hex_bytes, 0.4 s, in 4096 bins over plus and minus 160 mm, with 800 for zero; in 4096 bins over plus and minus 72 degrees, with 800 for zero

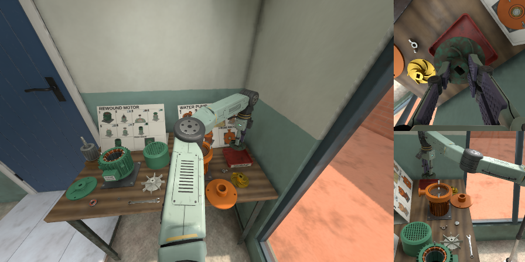R 233 452 581, 0 100 0, 58 0 82, 28. Base. Camera 600, 0 56 83, 100 0 0

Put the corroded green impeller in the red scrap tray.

7A287CAB5800800800FFF800800800
